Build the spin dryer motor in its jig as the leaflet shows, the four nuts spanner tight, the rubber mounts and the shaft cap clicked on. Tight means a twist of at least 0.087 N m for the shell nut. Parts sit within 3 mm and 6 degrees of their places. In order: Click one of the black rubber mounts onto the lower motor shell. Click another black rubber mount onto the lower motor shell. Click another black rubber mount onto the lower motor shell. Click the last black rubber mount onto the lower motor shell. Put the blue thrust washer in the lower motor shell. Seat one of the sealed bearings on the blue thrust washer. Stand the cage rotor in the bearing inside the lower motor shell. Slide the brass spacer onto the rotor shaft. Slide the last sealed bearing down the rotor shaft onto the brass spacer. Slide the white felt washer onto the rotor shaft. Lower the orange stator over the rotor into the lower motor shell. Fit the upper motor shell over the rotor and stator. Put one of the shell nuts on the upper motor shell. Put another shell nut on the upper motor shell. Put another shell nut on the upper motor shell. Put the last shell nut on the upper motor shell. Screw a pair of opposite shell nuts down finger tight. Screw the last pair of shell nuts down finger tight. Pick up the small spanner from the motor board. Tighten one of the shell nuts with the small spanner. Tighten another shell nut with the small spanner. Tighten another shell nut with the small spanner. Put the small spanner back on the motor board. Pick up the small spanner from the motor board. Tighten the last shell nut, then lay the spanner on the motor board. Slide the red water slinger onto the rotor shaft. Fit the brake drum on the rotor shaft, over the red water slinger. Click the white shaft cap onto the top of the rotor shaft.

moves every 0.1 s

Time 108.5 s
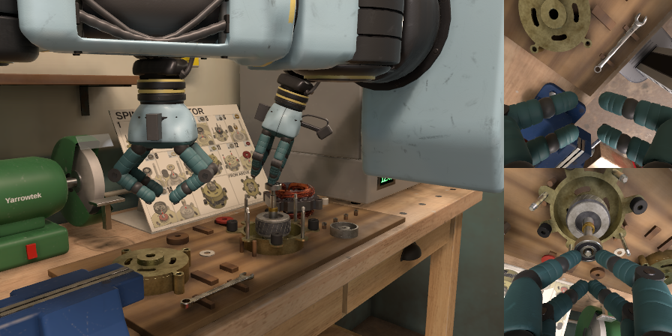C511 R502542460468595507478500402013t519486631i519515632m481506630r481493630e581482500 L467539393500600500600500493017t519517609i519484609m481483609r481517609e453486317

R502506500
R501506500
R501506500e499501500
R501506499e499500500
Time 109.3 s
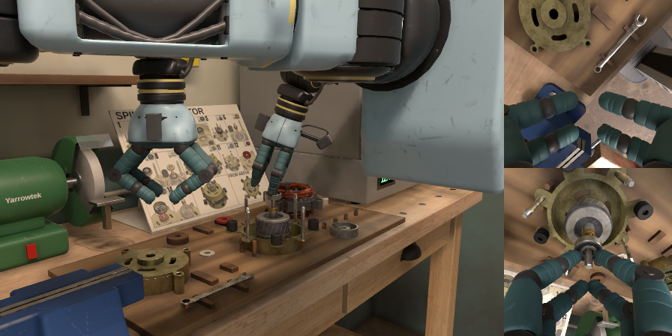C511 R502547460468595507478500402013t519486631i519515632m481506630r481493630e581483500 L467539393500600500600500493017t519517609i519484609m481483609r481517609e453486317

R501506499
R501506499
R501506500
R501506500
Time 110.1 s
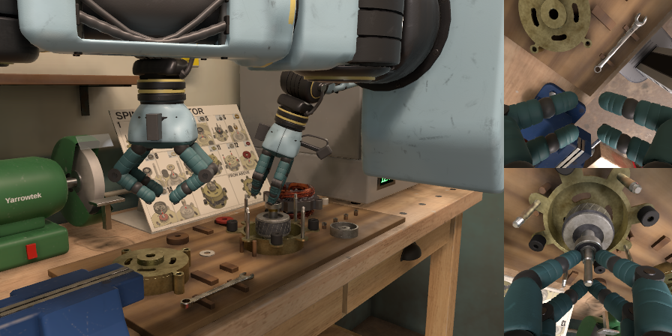C511 R502551460468595507478500402013t519486631i519515632m481506630r481493630e580486500 L467539393500600500600500493017t519517609i519484609m481483609r481517609e453486317

R501501500
Rt500506498i500490496m500495498r500505498
Rt500507498i500489496m500494497r500506497
Rt500508497i500487495m500492496r500508496
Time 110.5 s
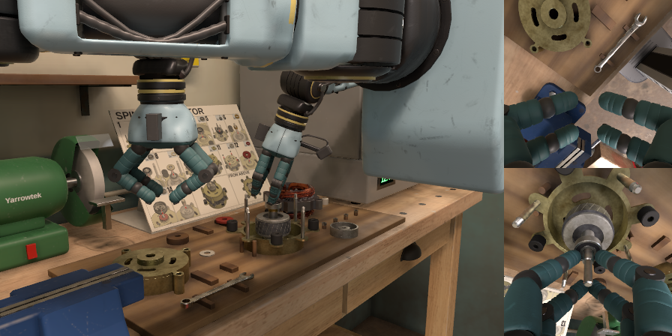C511 R502551460468595507478500402013t519485631i519515632m481506630r481494630e580486500 L467539393500600500600500493017t519517609i519484609m481483609r481517609e453486317

Rt500507498i500489496m500494497r500506497 L502501503t500504500i500495500m500495500r500504500
R501500500t500502499i500495498m500502500r500498500 L502504509500502501500
R501496500t500497500i500502499m500511501r500489501 L503509520499504501500m500496500e491500525
R501489500t500495500i500505499m500514501r500487501 L505516532500507500500e486502538
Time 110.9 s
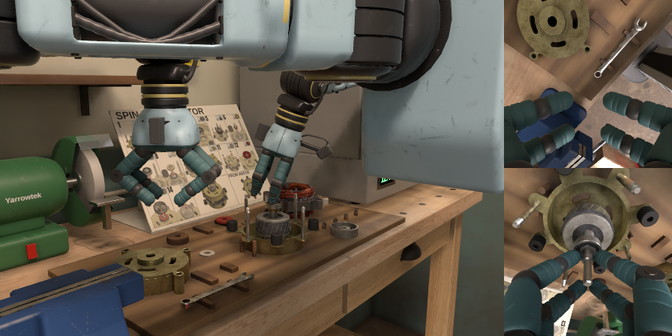C511 R502551460468595507478500402014t519484631i519515631m481511630r481489630e580486500 L468542397500600500600500491025t518520609i519479609m481479609r481521609e451487321

R502477502499499500500t500495500i500506500 L506523543500509500500e486504549
R503465505499498499500 L507530549500510500500
R505461512499497498500i500502500 L508534553501511501500
R509465522499495496500m500501500 L508536555501511501500
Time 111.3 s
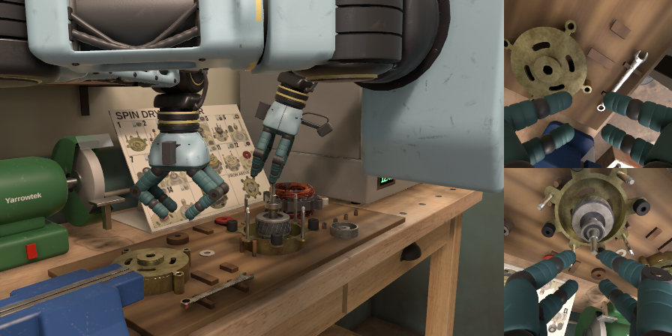C511 R503540462469595506480499402024t519480631i519520631m481520631r481481631e583481501 L470552414500600499598500479026t518521609i519479609m481479609r481521609e447489339

R513478535499492494500r500499500 L508537556501512500500
R517494548499489491500 L508537556502512500500
R519507557499487489500 L508538553502511500500
R521515561499487489500e520505501 L507540547502510501500
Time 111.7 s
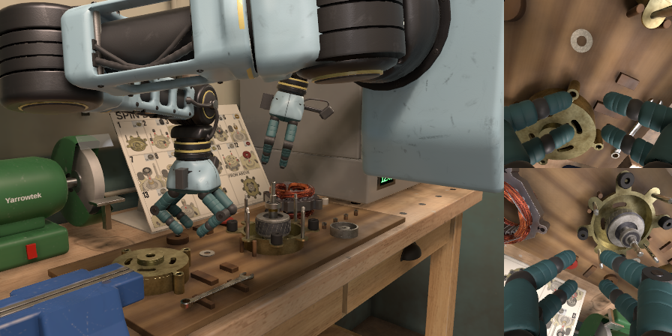C511 R508538479479598501493499400024t519480631i519520631m481520631r481480631e592481502 L472565433500600498594499466026t518521609i519479609m481479609r481521609e448495359

R521518562500486489500 L505539537502508501500
R522519562501486489500 L504535525
R521520559501486489500 L502525514502503500500
R520521556502487489500 L501514505
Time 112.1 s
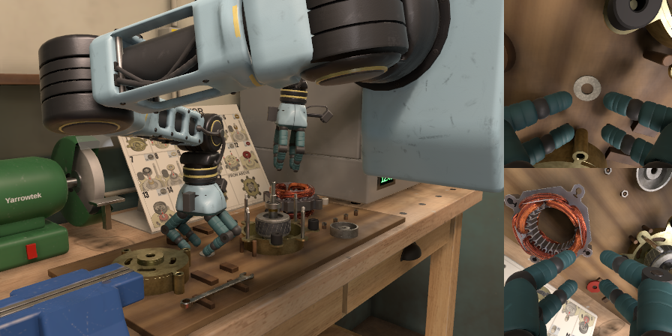C511 R515545501492600498510498400024t519480631i519520631m481520631r481480631e596483502 L473576442500600499592500460026t518521609i519479609m481479609r481521609e452501370

R516522547502489491500
R512524534502492493500
R507520520502495496500
R504512509
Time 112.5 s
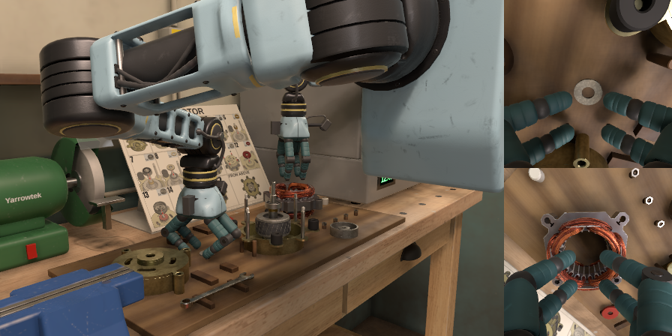C511 R520552513500600498519498402024t519480631i519520631m481520631r481480631e595486502 L473577442500600500592500460026t518521609i519479609m481479609r481521609e453502370

hold
hold
hold
hold
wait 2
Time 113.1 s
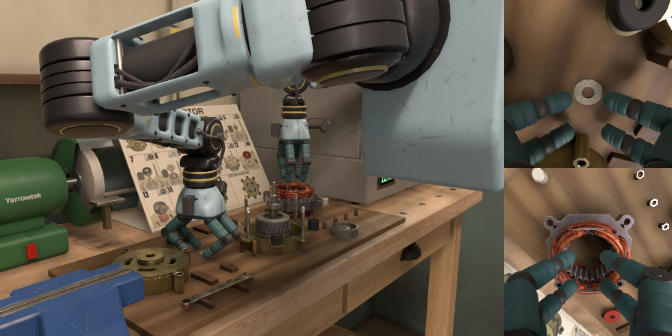C511 R520553513500600499519499402024t519480631i519520631m481520631r481480631e595486502 L473577442500600500592500460026t518521609i519479609m481479609r481521609e453502370

R498499498 L500500498
R498499497
hold
R500499498
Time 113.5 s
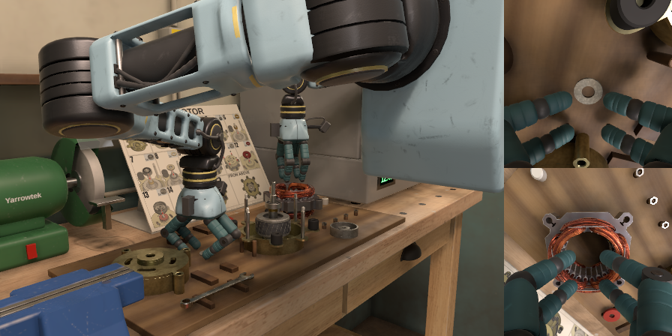C511 R519553513500600499519499402024t519480631i519520631m481520631r481480631e594486502 L473577441500600500592500460026t518521609i519479609m481479609r481521609e452502370

L500499499
hold
L500500499
L500502499
L501506499
L501507499
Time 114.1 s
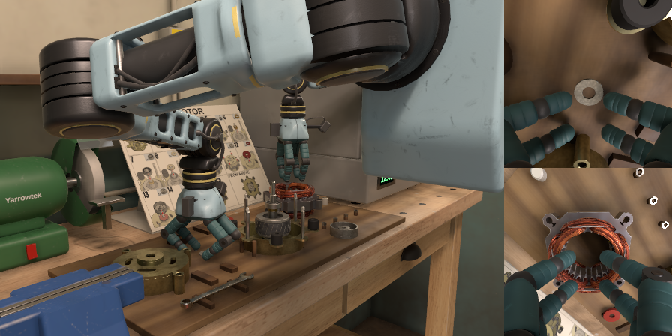C511 R519553513500600499519499402024t519480631i519520631m481520631r481480631e594486502 L473578442500600500592500460026t518521609i519479609m481479609r481521609e453502370

L500506499500500501500
L500503499
hold
hold
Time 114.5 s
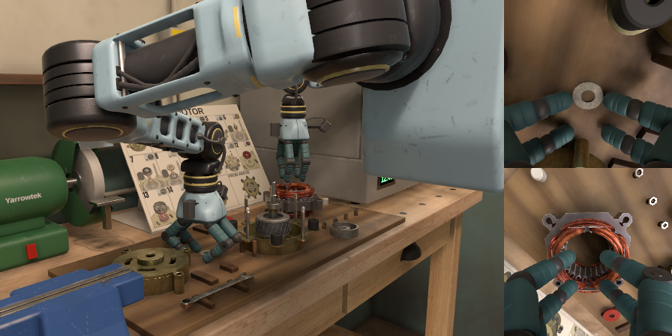C511 R519553512500600499519499402024t519480631i519520631m481520631r481480631e594486502 L473579442499600500592501460026t518520609i519479609m481479609r481521609e453503371

Lt500496500i500505500m500505500r500496500
L500501499500500499500r500495500
Lt500495500m500505500
Lt500498501m500505501r500496501
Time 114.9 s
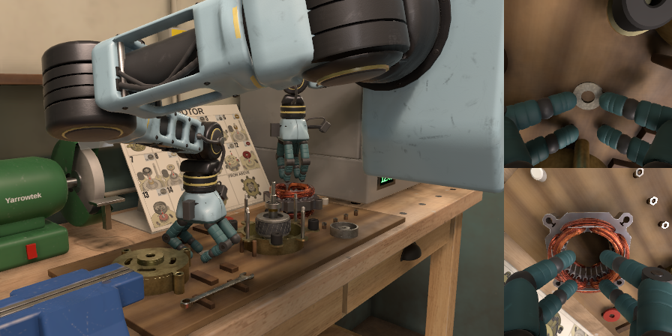C511 R519553513500600499519499402024t519480631i519520631m481520631r481480631e594486502 L473579442500600500592500460018t518516608i519483609m481484609r481516609e453503371

Lt500501500i500499500m500505500r500495500
Lm500505500r500495500
Lm500505500r500495500
Lt500501501i500499501m500505500r500495500
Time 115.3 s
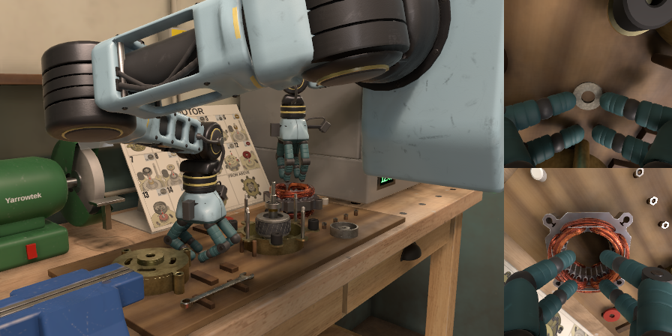C511 R519553513500600499519499402024t519480631i519520631m481520631r481480631e594486502 L473579442500600500592500460019t518518608i519482608m481490609r481511609e453503371

Lm500505501r500495501
Lm500505501r500495501
Lm500504500r500495500
Lt500499499i500502499m500501498r500499498
Lt500497499i500504498m500502497r500498497
L500500499
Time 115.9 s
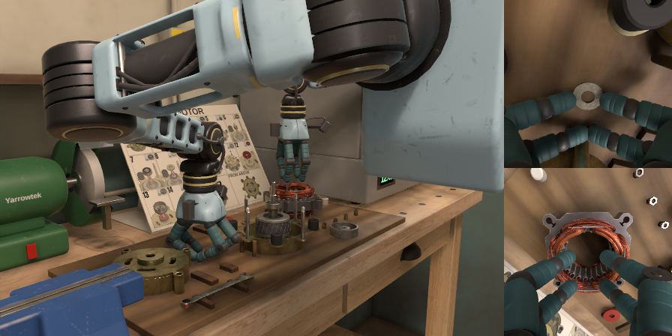C511 R519553513500600499519499402024t519480631i519520631m481520631r481480631e594486502 L473579442500600500592500460018t518517608i519483608m481493608r481507608e453503371

L500493499t500497499i500504499m500503498r500497498
L500484499i500504499m500504498r500497498
L503469500t500497499i500505498
L507457501r500496498
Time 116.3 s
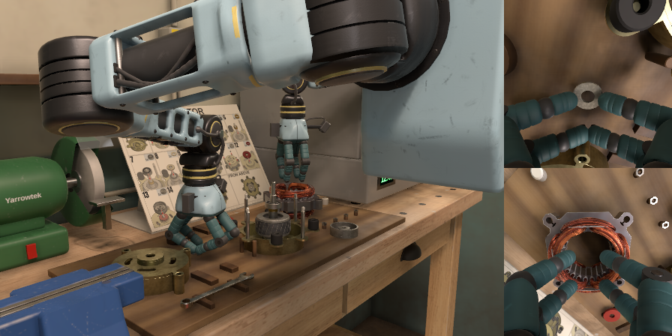C511 R519553513500600499519499402024t519480631i519520631m481520631r481480631e594486502 L473575442500600500592500460016t518516608i519483609m481494608r481506608e452501370

L517449505
L527446510500501500500
L538449515
L546455518
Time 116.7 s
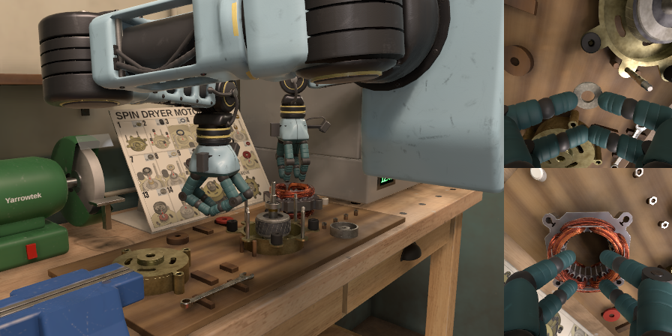C511 R519553512500600499519499402024t519480631i519520631m481520631r481480631e594486502 L481557445500600501591500459016t518516609i519484608m481494608r481506608e453494374

L550461519e518481536
L549465519
L543473516
L534483512
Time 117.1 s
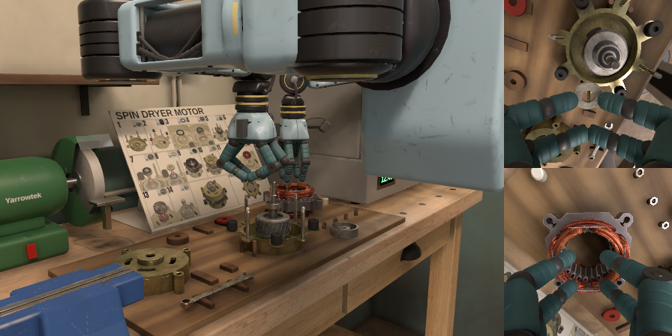C511 R519553513500600499519499402024t519480631i519520631m481520631r481480631e594486502 L497545452500600500591500459016t518516609i519484608m481494608r481506608e459488386

L523498508
L514510504
L507512501
hold
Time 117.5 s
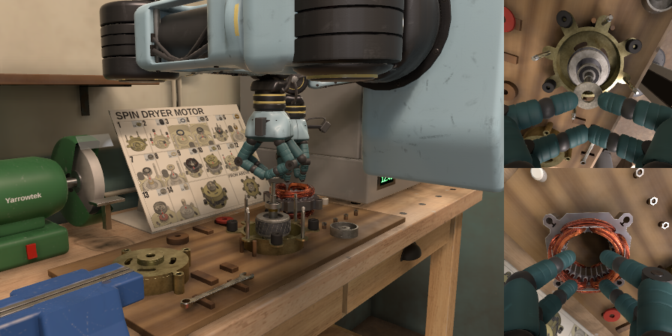C511 R519553513500600499519499402024t519480631i519520631m481520631r481480631e594486502 L504546455500600500591500459016t518516609i519484608m481494608r481506608e462488390

hold
L500500498
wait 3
L500500499
L500500500
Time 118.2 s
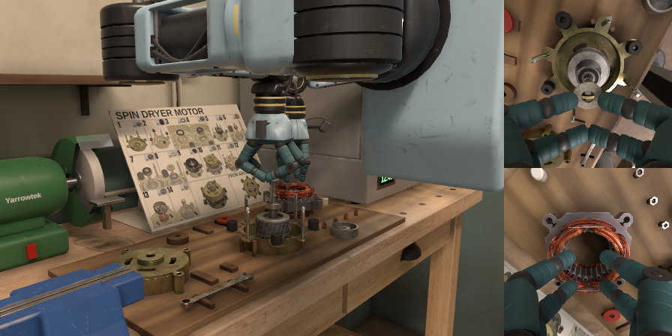C511 R519553513500600499519499402024t519480631i519520631m481520631r481480631e594486502 L504546455500600500591500459016t518516609i519484608m481494608r481506608e462489390

L500501500
L500503499
L500505499
L500506498
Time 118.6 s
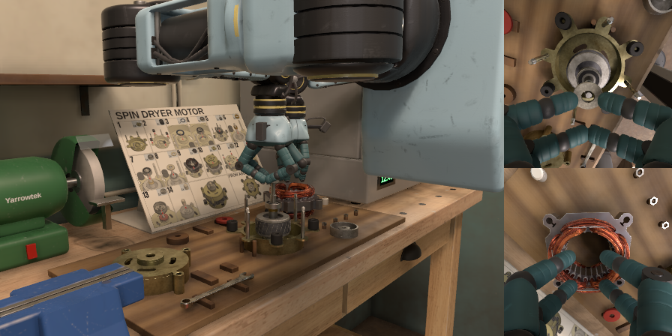C511 R519553513500600499519499402024t519480631i519520631m481520631r481480631e594486502 L504548455500600500591500459016t518516609i519484608m481494608r481506608e463489390

L500506498
L500506498
L500506499
L500506499
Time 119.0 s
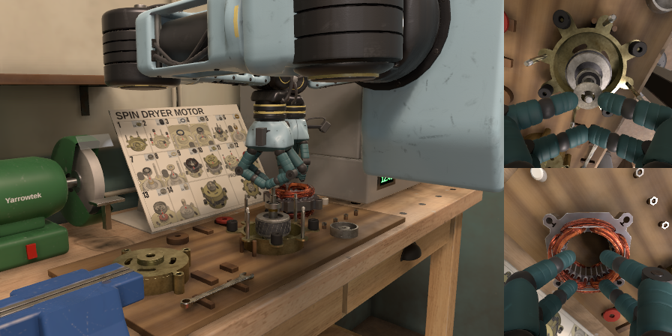C511 R519553513500600499519499402024t519480631i519520631m481520631r481480631e594486502 L504550455500600500591500459016t518516609i519484608m481494608r481506608e463490390

L500506499
L500506498
L500506498
L500506498
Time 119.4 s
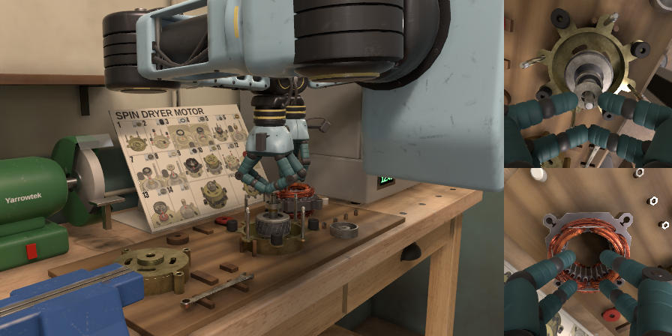C511 R519553513500600499519499402024t519480631i519520631m481520631r481480631e594486502 L504552455500600500591500459016t518516609i519484608m481494608r481506608e463491390

L500506498
L501506499
L500506499
L500506499
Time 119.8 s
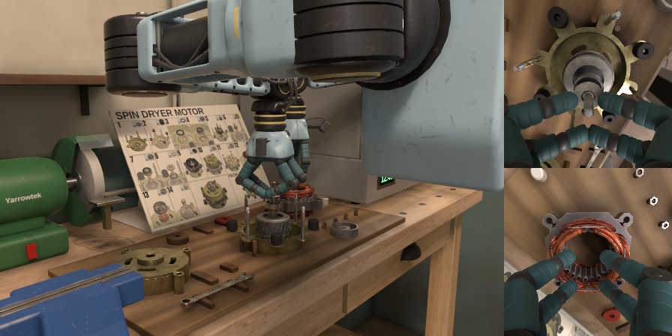C511 R519553513500600499519499402024t519480631i519520631m481520631r481480631e594486502 L504554455500600500591500459016t518516609i519484608m481494608r481506608e463492390

L500506498
L500506498
L500506498
L500506499
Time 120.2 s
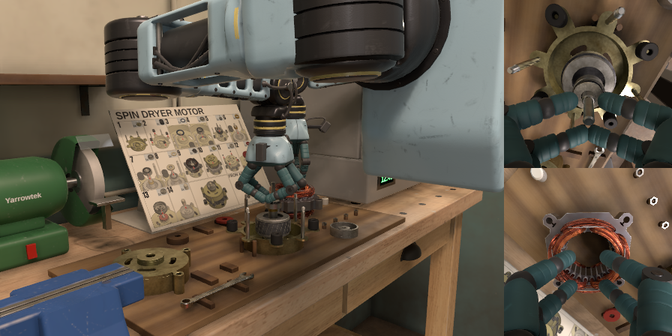C511 R519553513500600499519499402024t519480631i519520631m481520631r481480631e594486502 L504557455500600500591500459016t518516609i519484608m481494608r481506608e463493390

L500505499
hold
hold
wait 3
Rt500496501i500504501m500504501r500496501
